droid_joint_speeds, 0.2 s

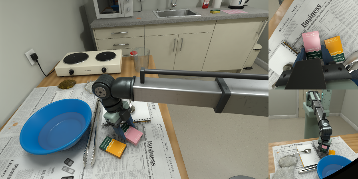R joints -79 90 165 226 6 -107 -155, 190 817 40, -16 -26 -95, -82 58 -2, 53. Camera -138 768 521, 78 1 -63, -3 -100 -5

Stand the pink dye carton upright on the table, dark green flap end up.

[-0.13, 0.13, -0.057, -0.059, -0.44, 0.28, 0.46, 0.46]
